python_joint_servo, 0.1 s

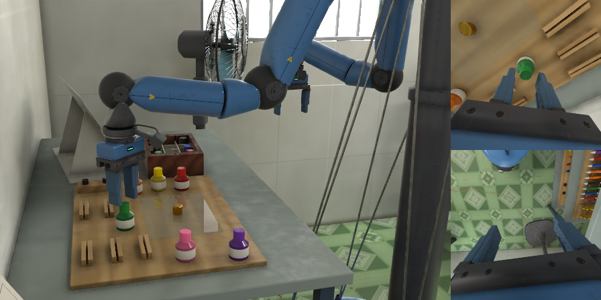R joints 0 -6 117 0 -111 33, 390 -216 120, 0 0 -100, 54 84 0, 94. L joints 55 19 79 0 -98 -53, 353 605 85, 0 0 -100, -4 100 0, 37. Torso joints 765. Base. Camera -396 1317 496, 54 -79 -29, -82 -57 1
right.servo_j([0.002, -0.102, 2.039, 0.001, -1.934, 0.569])
right.gripper.move(0.094)
left.servo_j([0.958, 0.339, 1.378, -0.002, -1.716, -0.917])
left.gripper.move(0.037)
torso.move(0.765)
base.move(0.000, 0.000, 0.000)

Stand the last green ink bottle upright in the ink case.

left.servo_j([0.957, 0.334, 1.350, -0.002, -1.684, -0.915])
